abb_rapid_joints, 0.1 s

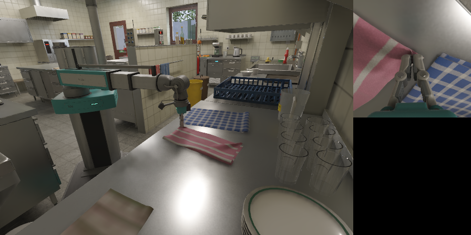R joints -50 105 118 1 -90 -32, 498 542 19, -1 1 -100, -99 14 1, 2. Torso joints 564. Camera 1215 336 376, -89 23 -40, 26 97 -3
MoveAbsJ [-50.3,104.5,118.0,0.6,-89.9,-31.7], vmax, fine, tool0;
g_MoveTo 1.5;
Set_torso [564.5];

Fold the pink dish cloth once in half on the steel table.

g_MoveTo 27.6;
